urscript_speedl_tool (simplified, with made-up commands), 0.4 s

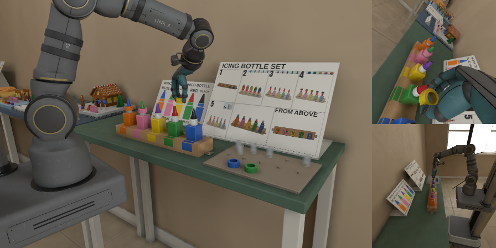R -22 157 840, 1 100 0, -49 1 87, 26, tips 13 21 104, 20 58 105, 5 60 105. Base. Camera 329, -1 28 96, 100 4 0

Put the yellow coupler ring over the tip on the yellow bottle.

speedl(in_tool([0.020, 0.143, 0.004, 0.00, 0.02, -1.59]), a=5)
rq_move(220)
set_thumb([0.000, 0.000, 0.000])
set_index([0.000, 0.000, 0.000])
set_middle([0.000, 0.000, 0.000])
set_base([0.000, 0.000, 0.000])
